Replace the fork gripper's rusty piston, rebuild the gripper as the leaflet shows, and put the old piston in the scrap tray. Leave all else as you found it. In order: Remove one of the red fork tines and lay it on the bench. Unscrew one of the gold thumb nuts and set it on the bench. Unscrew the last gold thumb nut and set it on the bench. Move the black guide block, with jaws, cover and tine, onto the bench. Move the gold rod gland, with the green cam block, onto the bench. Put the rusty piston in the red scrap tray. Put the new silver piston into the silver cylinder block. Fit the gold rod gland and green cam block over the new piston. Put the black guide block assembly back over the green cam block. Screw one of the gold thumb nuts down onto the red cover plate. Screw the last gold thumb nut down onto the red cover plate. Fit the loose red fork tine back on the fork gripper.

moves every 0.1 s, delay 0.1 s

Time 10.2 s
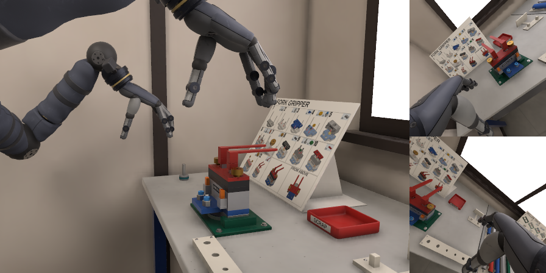C509 R508508380500600500597500525096t515488623i521606624m504606625r487607622l472604602e498478295 L462533470500600500403500475096t515512623i521394624m504394625r487393622l472396602e380538469

hold
Lm500502500
Li498500500m500519499r500511501l500502501
Li496500500m500544485r500542494l502524507
Li495500500m501556462r502564467l506554496
Lm502543456r503553448l507562468
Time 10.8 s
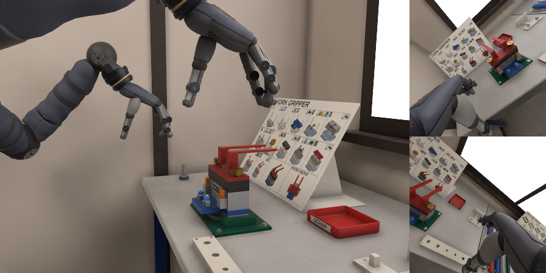C509 R508508380500600500597500525096t515488623i521606624m504606625r487607622l472604602e498478295 L462533470500600500403500475087t515512623i518395624m504426618r487421621l473409608e380538469

Li498500500m502519468r502525453l504539454
Lr501504475l502513462
Lm501501494l500499484
Lm500500495r500499497l501500495
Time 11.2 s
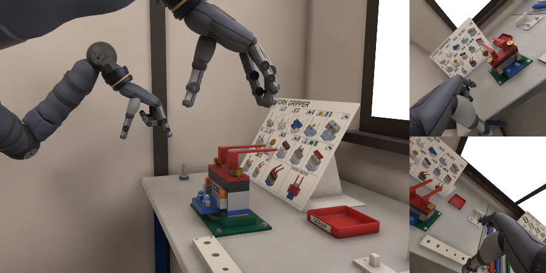C509 R508508380500600500597500525096t515488623i521606624m504606625r487607622l472604602e498478295 L462533470500600500403500475072t515512623i516395624m506456579r490460568l478461563e380538469

Lr500500498 B501500504
Lr500500499l501500498 B502500513
Ll500500499 B504500526
L499500501l500500499 B507500538
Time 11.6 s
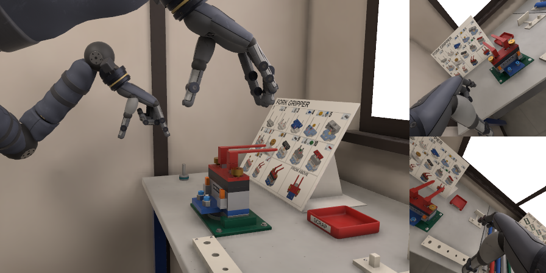C509 R508508383500600500596500528096t515488623i521606624m504606625r487607622l472604602e499478297 L460533472500600500404500472072t515512623i516395624m506456574r490460566l479461560e378538469

R499500502 B509500549
L499501501 B511501558
B512501566
B513501571
